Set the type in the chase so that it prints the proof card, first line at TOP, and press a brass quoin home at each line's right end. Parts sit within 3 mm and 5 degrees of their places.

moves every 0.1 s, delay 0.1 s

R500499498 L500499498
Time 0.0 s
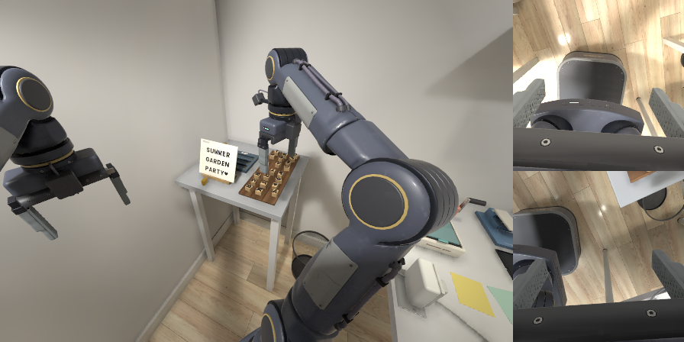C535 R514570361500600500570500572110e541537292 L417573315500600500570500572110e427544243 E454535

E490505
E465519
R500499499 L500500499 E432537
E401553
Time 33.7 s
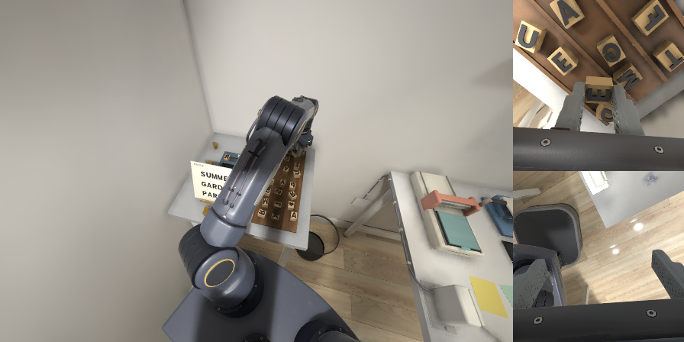C552 R632566235500600500581500442110e568534199 L542657398501600500455500589027e512566334 E536552

L465497499500510500500
L464497499500509500500
L464498499500509500500
L464499499500510500500
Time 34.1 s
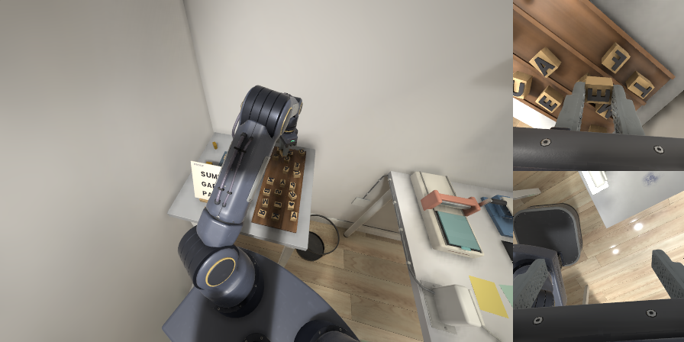C552 R632566236500600500581500442110e568534199 L528656398500600500469500595027e504560334 E536552

L464499499500510500500
L464498499500510501500
L464498499500509501500
L465499500500509500500
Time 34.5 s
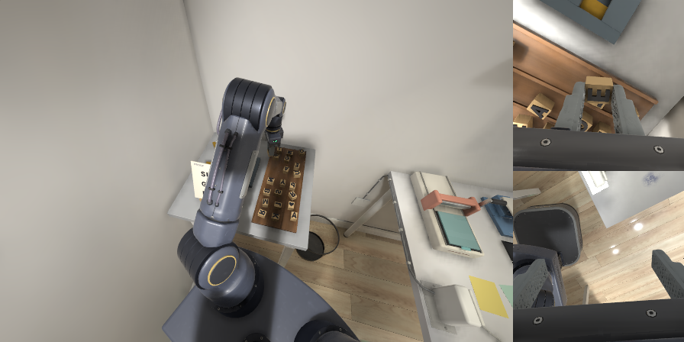C552 R632566236500600500581500442110e568534199 L513655398500600500483500599027e495555334 E536552

L465500499500510500500
L465500498500510500500
L465500499500510500500
L465500499500509500500
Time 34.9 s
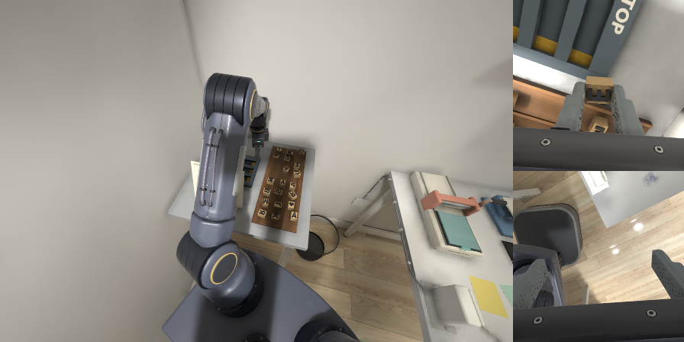C552 R632566236500600500581500442110e568534199 L498655398500600500497500600027e487553334 E536552

L463501499500509500500
L463500499500510500500
L464501499500510500500
L466501499500509500500
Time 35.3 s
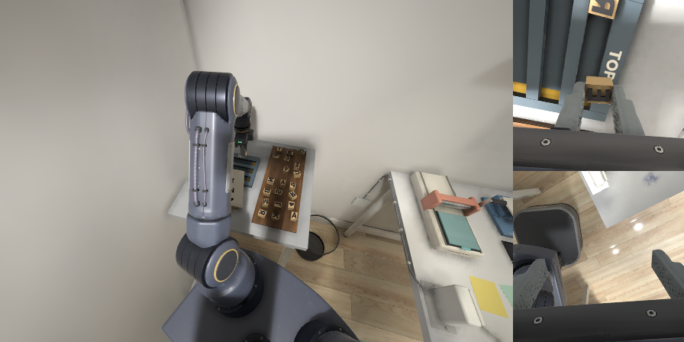C552 R632566236500600500581500442110e569534199 L483656398500600500511500599027e478551334 E536552

L467504499500509500500
L472507499500508500500
L482511499
L493514500
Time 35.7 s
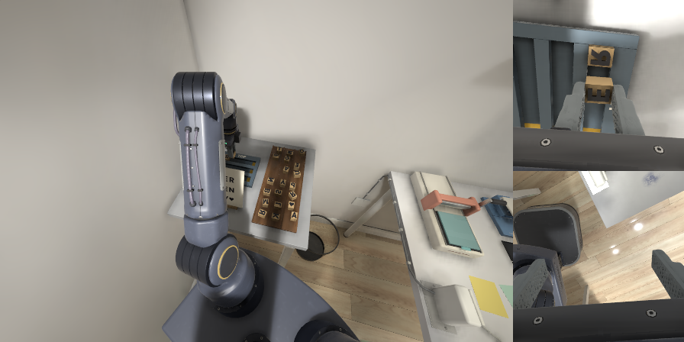C552 R632566236500600500581500442110e569534199 L471658398500600500523500597027e472552335 E536552

L499512499
L500507499
hold
hold
